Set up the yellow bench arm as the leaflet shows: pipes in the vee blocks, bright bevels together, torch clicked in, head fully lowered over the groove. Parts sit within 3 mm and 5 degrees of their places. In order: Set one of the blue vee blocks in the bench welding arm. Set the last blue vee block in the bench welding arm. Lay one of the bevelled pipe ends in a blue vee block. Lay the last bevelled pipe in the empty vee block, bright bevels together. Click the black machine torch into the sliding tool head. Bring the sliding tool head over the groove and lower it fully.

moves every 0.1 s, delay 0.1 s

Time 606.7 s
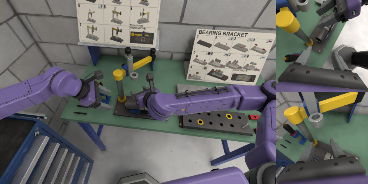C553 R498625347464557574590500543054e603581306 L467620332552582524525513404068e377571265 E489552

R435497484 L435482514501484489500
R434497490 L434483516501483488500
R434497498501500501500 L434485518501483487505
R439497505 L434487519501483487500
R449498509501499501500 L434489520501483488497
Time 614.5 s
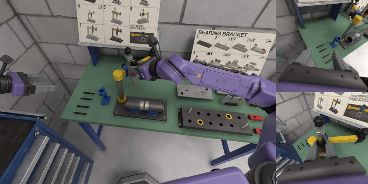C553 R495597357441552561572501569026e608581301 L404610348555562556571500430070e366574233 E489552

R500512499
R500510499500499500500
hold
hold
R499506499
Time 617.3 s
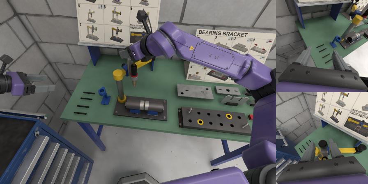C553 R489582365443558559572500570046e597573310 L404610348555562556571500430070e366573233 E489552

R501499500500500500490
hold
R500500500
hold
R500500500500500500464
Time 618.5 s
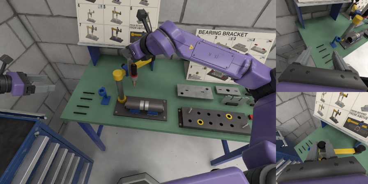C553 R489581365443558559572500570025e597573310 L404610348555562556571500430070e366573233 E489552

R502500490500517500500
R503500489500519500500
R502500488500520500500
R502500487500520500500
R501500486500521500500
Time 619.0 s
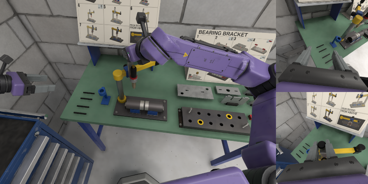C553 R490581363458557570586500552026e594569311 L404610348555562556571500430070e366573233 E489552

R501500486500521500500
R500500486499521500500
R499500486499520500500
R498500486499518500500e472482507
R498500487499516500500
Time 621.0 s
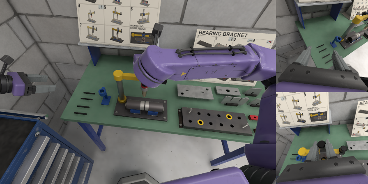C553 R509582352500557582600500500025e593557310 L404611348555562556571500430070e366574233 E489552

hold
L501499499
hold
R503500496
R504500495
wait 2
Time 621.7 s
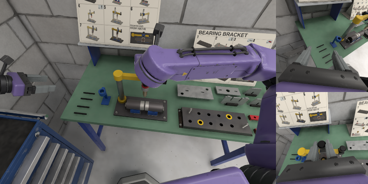C553 R510582352500557582600500500025e594557309 L404611348555562556571500430070e366574233 E489552

R503500495
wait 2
R500505496
R499510497
R499518497
R499527497
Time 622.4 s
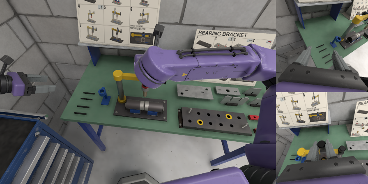C553 R510583353500556583600500500025e593557310 L404610348555562556571500430070e366574234 E489552

R499532497
R499532497
R499529497
R499524497
R499520497
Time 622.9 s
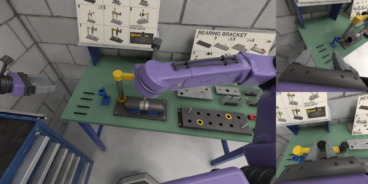C553 R509592353500555583600500499025e593560311 L404611348555562556571500430070e365574234 E489552

R499517497
R499514497
R499510497
R499505497
R499502497
R499501497
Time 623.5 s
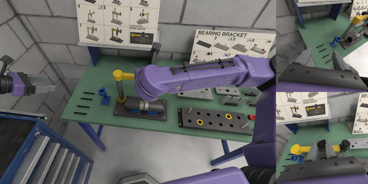C553 R509595353500555583600500499025e593562311 L404610348555562556571500430070e365574234 E489552

hold
hold
R499500497499500500524
hold
hold
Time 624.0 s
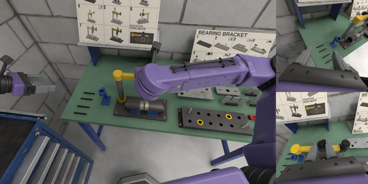C553 R509595352501557582600500499039e593562311 L404610348555562556571500430070e366574233 E489552

hold
R500498501
R501486501
R503472501500500500511
R514464505500497500500e519495488
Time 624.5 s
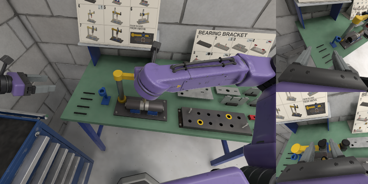C553 R509594352501557582600500499049e593561311 L404610348555562556571500430070e366574233 E489552

R528465511499494500507e535505479
R543476515499491500500
R553487516499489500500
R557497514500489500500
R557502514500490500500
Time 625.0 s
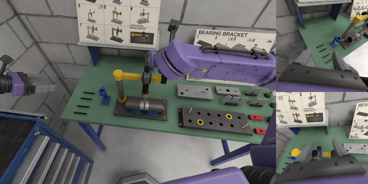C553 R521581356493558581600500508068e607563301 L404610348555562556571500430070e366574233 E489552

R556505513501491500500
R555507512501491500505
R548508510501493500500
R539508507501494500500
R524505504501497500497
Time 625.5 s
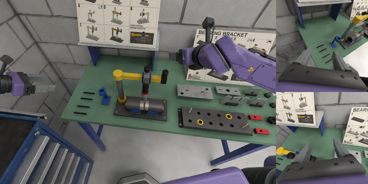C553 R545583361482558580598500522073e626570277 L404610348555562556571500430070e366574234 E489552

R511503502
hold
hold
hold
hold
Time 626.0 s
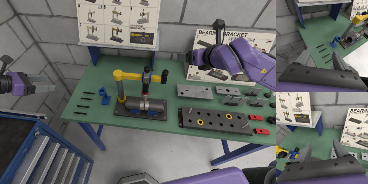C553 R551584362480557580597499525070e628571271 L404610348555562556571500430070e366574233 E489552

hold
hold
hold
hold
hold
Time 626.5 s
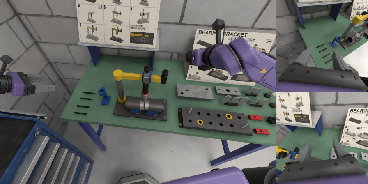C553 R551584362480557580597499525070e628571271 L404610348555562556571500430070e366574233 E489552

hold
hold
hold
hold
hold
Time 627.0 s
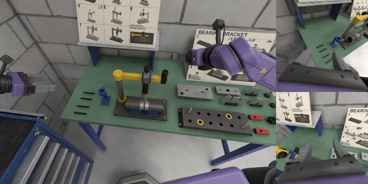C553 R551584362480557580597499525070e628571271 L404610348555562556571500430070e366574233 E489552

done
